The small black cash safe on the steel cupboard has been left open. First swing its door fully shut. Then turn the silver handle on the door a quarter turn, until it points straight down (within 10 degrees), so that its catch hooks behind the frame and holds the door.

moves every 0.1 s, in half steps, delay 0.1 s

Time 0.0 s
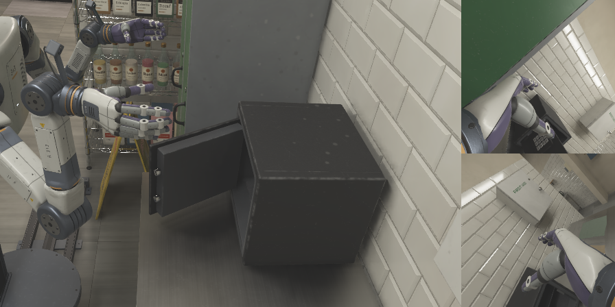C535 R476617453593499537537497407096t515488623i521606624m504606625r487607622l472604602e423702459 L449646605555488417421524444096t515512623i521394624m504394625r487393622l472396602e362729649

hold
B500497500
B500489500
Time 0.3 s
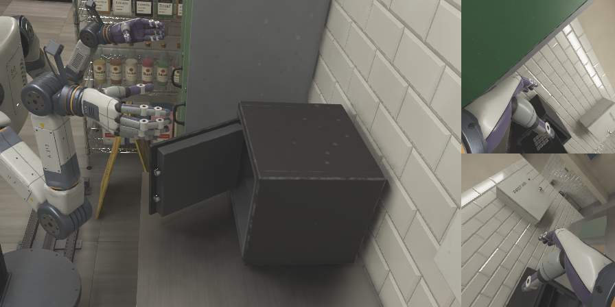C535 R476617453593499537537496407096t515488623i521606624m504606625r487607622l472604602e423702458 L449646605555487417421524444096t515512623i521394624m504394625r487393622l472396602e362729648

B500477500
B500466500
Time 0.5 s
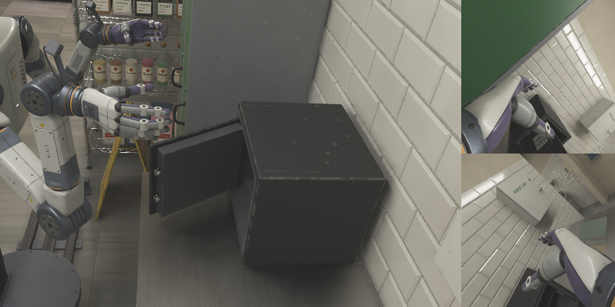C535 R476616450593499537537496407096t515488623i521606624m504606625r487607622l472604602e423702454 L449646602555487417421524444096t515512623i521394624m504394625r487393622l472396602e363729644

B500456500
B500448501
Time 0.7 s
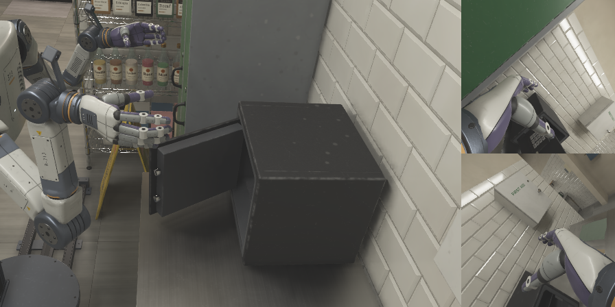C535 R477617440593499537537496407096t515488623i521606624m504606625r487607622l472604602e424702445 L450646592555487417421524444096t515512623i521394624m504394625r487393622l472396602e364729635

B500441501
B500437501
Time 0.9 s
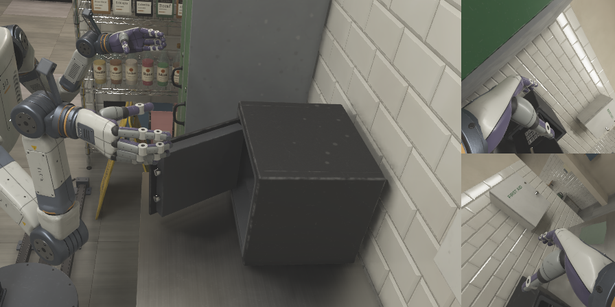C535 R479617428593499537537496407096t515488623i521606624m504606625r487607622l472604602e426702433 L452646579555487417421524444096t515512623i521394624m504394625r487393622l472396602e365729623

B501435500
B501434500
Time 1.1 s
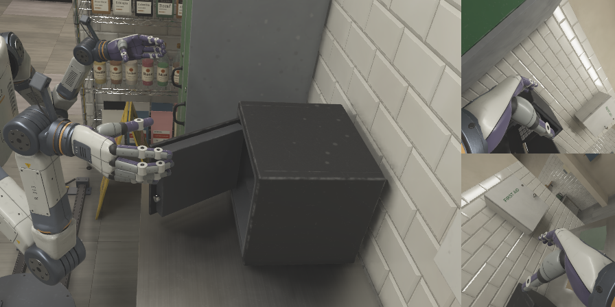C535 R480617413593499538537497407096t515488623i521606624m504606625r487607622l472604602e428702419 L453646565555488417421525444096t515512623i521394624m504394625r487393622l472396602e367729609

B499435500
B499439501
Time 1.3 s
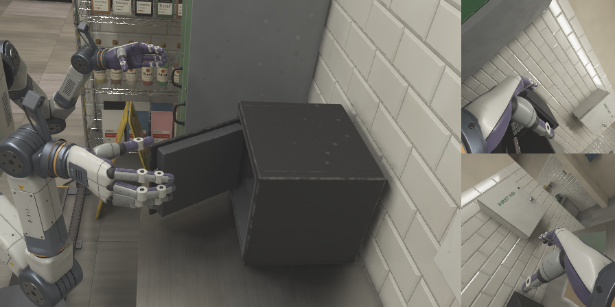C535 R483617398593499538538497407096t515488623i521606624m504606625r487607622l472604602e429702404 L455646550555488417421524444096t515512623i521394624m504394625r487393622l472396602e368729594

B501445501
B501451500
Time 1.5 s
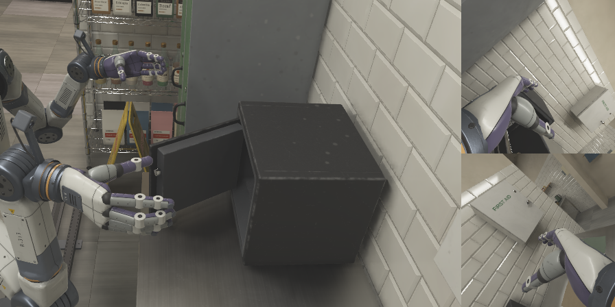C535 R483617389593499538538497407096t515488623i521606624m504606625r487607622l472604602e430702398 L456646541555488417421525444096t515512623i521394624m504394625r487393622l472396602e369729588

B500460500
B499470500
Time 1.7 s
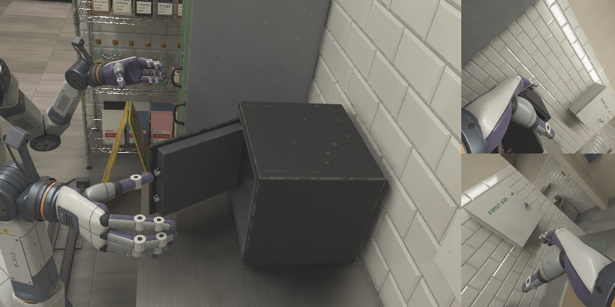C535 R485617377593499538538497407096t515488623i521606624m504606625r487607622l472604602e432702383 L458646528555488417421524444096t515512623i521394624m504394625r487393622l472396602e371729573

B500481500
B501492500
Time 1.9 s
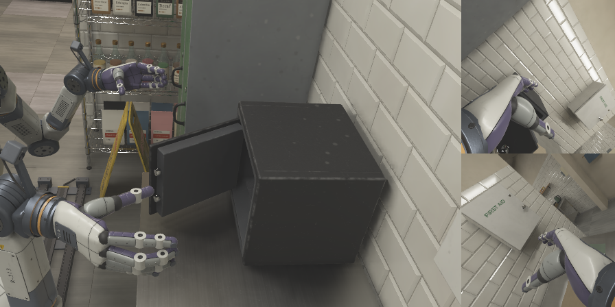C535 R485617372593499538538497407096t515488623i521606624m504606625r487607622l472604602e432702380 L458646524555488417421525444096t515512623i521394624m504394625r487393622l472396602e371729570

hold
hold
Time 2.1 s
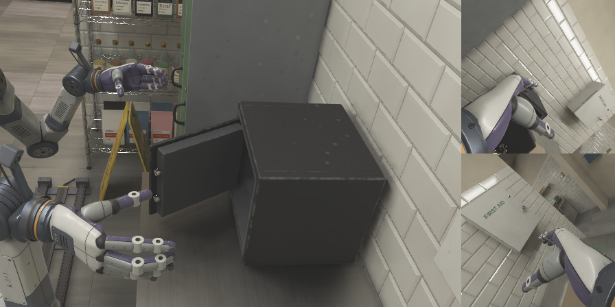C535 R486617372593499538538497407096t515488623i521606624m504606625r487607622l472604602e433702378 L458646524555488418421524444096t515512623i521394624m504394625r487393622l472396602e372729568

hold
hold
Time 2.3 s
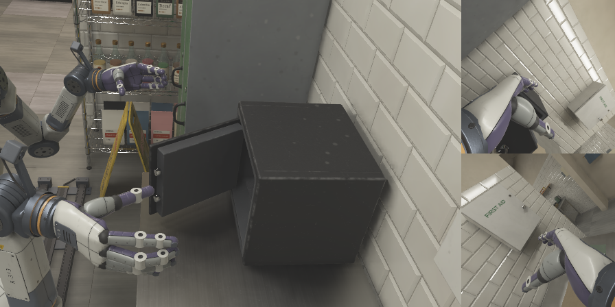C535 R486617373593499538538496407096t515488623i521606624m504606625r487607622l472604602e433702378 L458646525555487418421524444096t515512623i521394624m504394625r487393622l472396602e372729568

hold
hold
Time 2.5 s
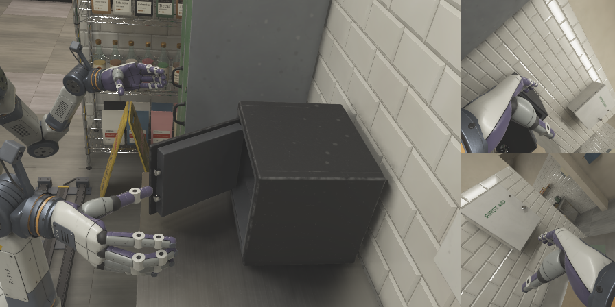C535 R485617372593499538538497407096t515488623i521606624m504606625r487607622l472604602e433702378 L458646524555488417421525444096t515512623i521394624m504394625r487393622l472396602e372729568

hold
hold
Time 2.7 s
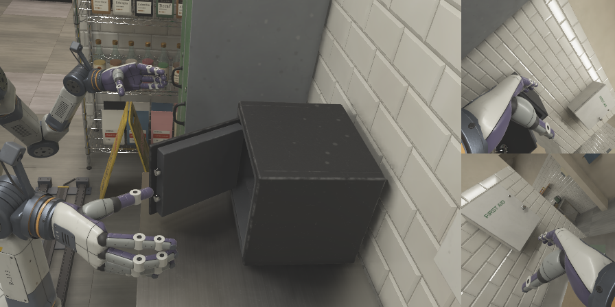C535 R486617373593499538538497407096t515488623i521606624m504606625r487607622l472604602e433702378 L458646524555488417421524444096t515512623i521394624m504394625r487393622l472396602e372729568

hold
hold
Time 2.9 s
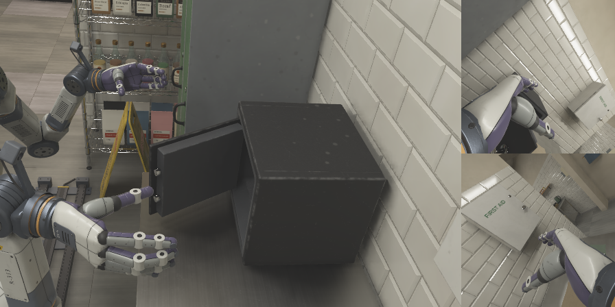C535 R486617373593499538538497407096t515488623i521606624m504606625r487607622l472604602e433702378 L458646524555488417421524444096t515512623i521394624m504394625r487393622l472396602e372729568

L501514502508500499500
L502530505519500498500
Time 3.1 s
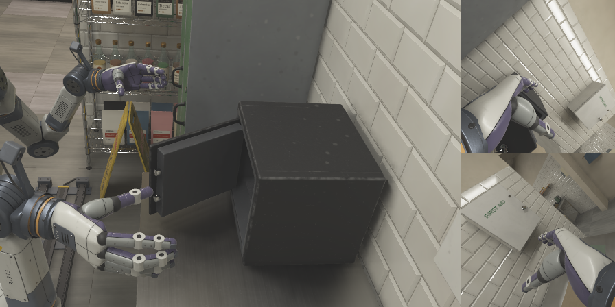C535 R486617372593499538538497407096t515488623i521606624m504606625r487607622l472604602e433702378 L458647524555489417421526444096t515512623i521394624m504394625r487393622l472396602e370729569

L502546510527500497500
L501556513531500497500
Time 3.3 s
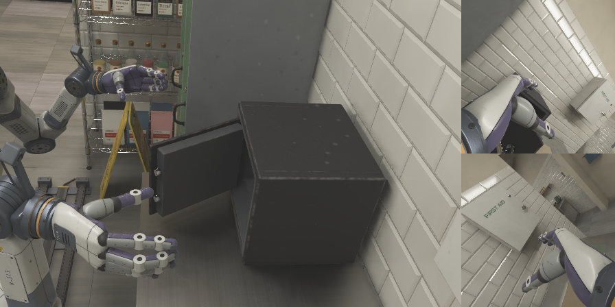C535 R486617372593499538538497407096t515488623i521606624m504606625r487607622l472604602e433702378 L459652525555496417422532447096t515512623i521394624m504394625r487393622l472396602e365727573

L502564514535500495500
L504568514537500495500
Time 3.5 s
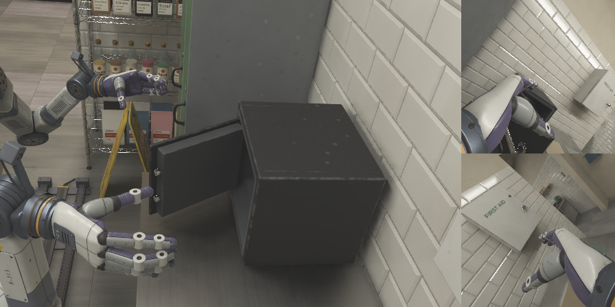C535 R486617373593499538538497407096t515488623i521606624m504606625r487607622l472604602e433702378 L459659527555506417422540451096t515512623i521394624m504394625r487393622l472396602e358723579

L504570514537500495500
L502572514538500496500
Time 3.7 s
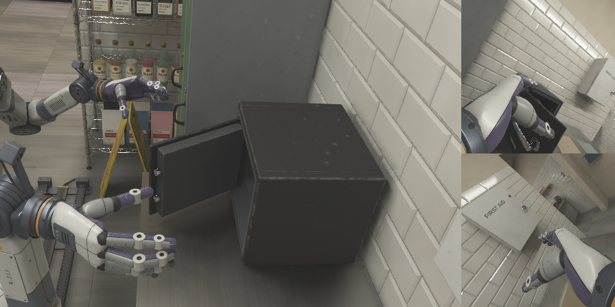C535 R486617372593499538538497407096t515488623i521606624m504606625r487607622l472604602e433702378 L459666528555516418423547457096t515512623i521394624m504394625r487393622l472396602e351717585

L502572514538500496500
L502570514538500496500
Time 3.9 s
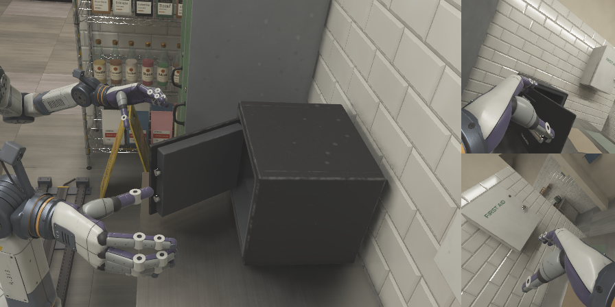C535 R486617372593499538538497407096t515488623i521606624m504606625r487607622l472604602e433702378 L459673529555524420423552463096t515512623i521394624m504394625r487393622l472396602e349714588

L502570514538500496500
L501570513537500495500
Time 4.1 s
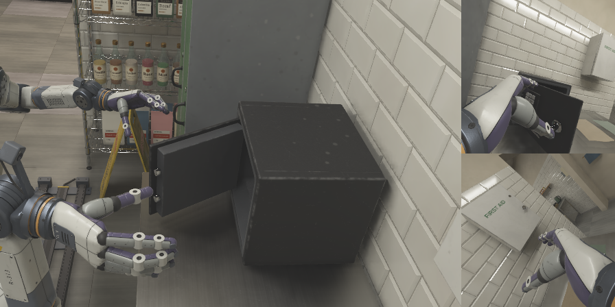C535 R486617373593499538538497407096t515488623i521606624m504606625r487607622l472604602e433702378 L459682531556536425425559472096t515512623i521394624m504394625r487393622l472396602e344705594

L503568512537500495500
L503562512536500497500
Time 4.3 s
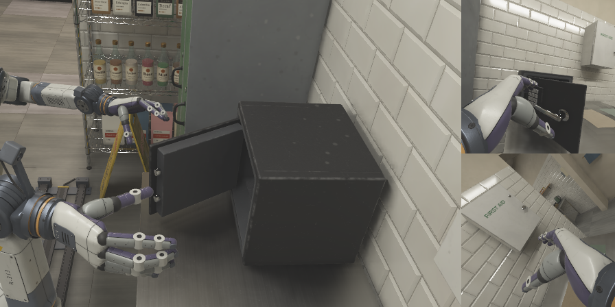C535 R486617372593499538538497407096t515488623i521606624m504606625r487607622l472604602e433702378 L460690533557544431426564480096t515512623i521394624m504394625r487393622l472396602e342701597

L501560513538500496500
L500556511538502496500
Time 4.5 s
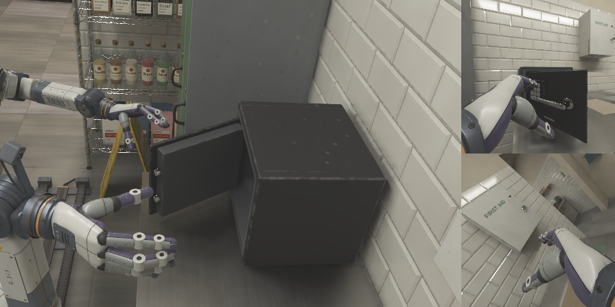C535 R486617372593499538538497407096t515488623i521606624m504606625r487607622l472604602e433702378 L460696534558553437427567489096t515512623i521394624m504394625r487393622l472396602e342698598

L501550508538500496500
L501544506538500496500
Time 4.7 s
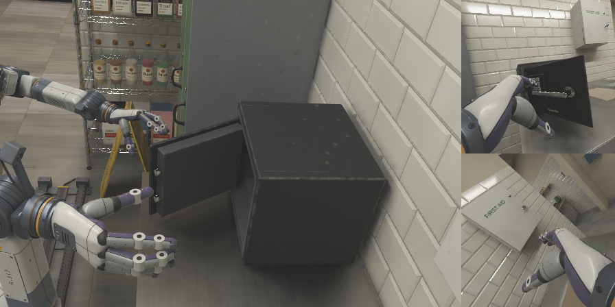C535 R486617373593499538538497407096t515488623i521606624m504606625r487607622l472604602e433702378 L460702536558560445428569499096t515512623i521394624m504394625r487393622l472396602e342696599

L500538504537500495500
L500532504537500495500
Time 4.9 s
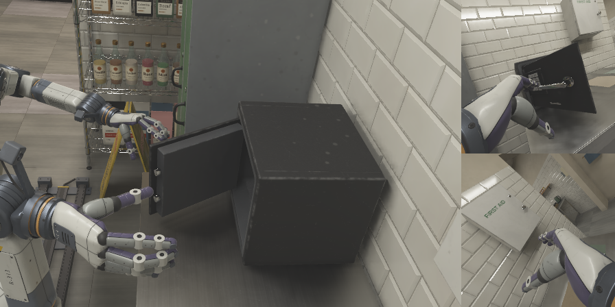C535 R486617373593499538538497407096t515488623i521606624m504606625r487607622l472604602e433702378 L460706536559565451429570506096t515512623i521394624m504394625r487393622l472396602e342696599

L501524502535500495500
L500516500533500496500
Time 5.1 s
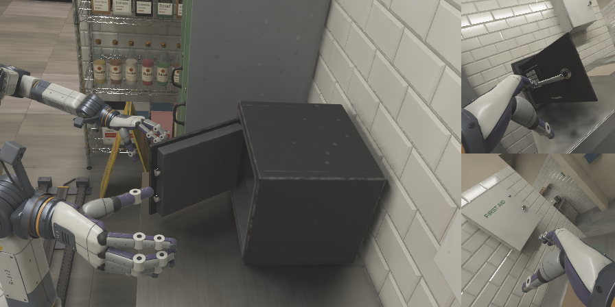C535 R486617372593499538538497407096t515488623i521606624m504606625r487607622l472604602e433702378 L460710537561570462430570518096t515512623i521394624m504394625r487393622l472396602e342696599

L500508500527500497500
L499506498522500499500
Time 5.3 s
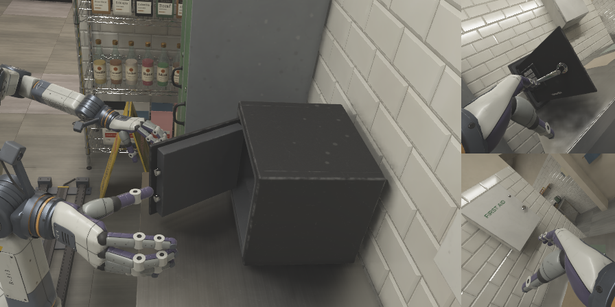C535 R486617372593499538538497407096t515488623i521606624m504606625r487607622l472604602e433702378 L460711537562573470431568525096t515512623i521394624m504394625r487393622l472396602e343696599

L499502498513500499500
hold
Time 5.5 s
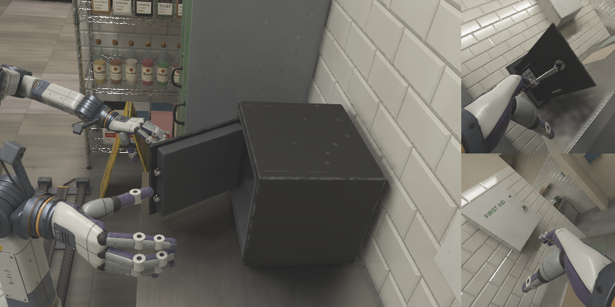C535 R486617372593499538538497407096t515488623i521606624m504606625r487607622l472604602e433702378 L460711537562574474432567529096t515512623i521394624m504394625r487393622l472396602e343696600

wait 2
Lt505497501i500497499m500499500
Lt534476501i501487494m500492499r500497499
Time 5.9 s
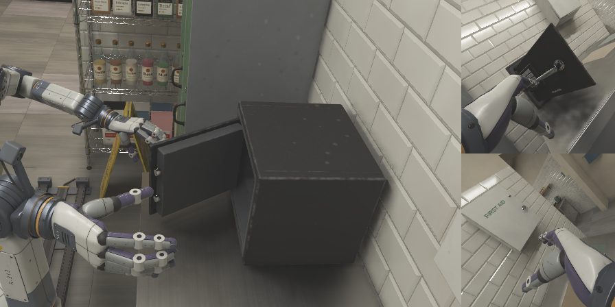C535 R486617372593499538538497407096t515488623i521606624m504606625r487607622l472604602e433702378 L460711537562574474432567529096t515512623i521394624m504394625r487393622l472396602e343696599

Lt557446489i503478488m500478495r499488496l498496497
Lt553420469i505468477m500465486r497476488l494493495
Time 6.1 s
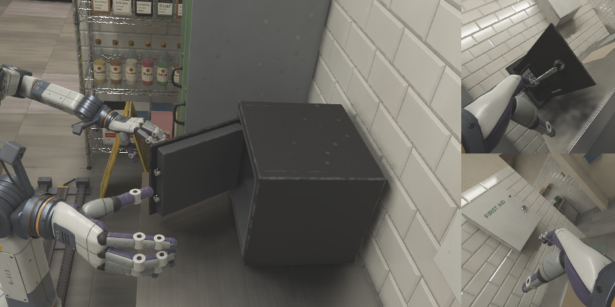C535 R486617372593499538538497407096t515488623i521606624m504606625r487607622l472604602e433702378 L460711537562574474432567529096t535500625i522387621m504389625r487391621l472396602e343696599

Lt516411454i505474479m500468484r496472484l491487489
Lt486433461m501480486r497480487l490484486
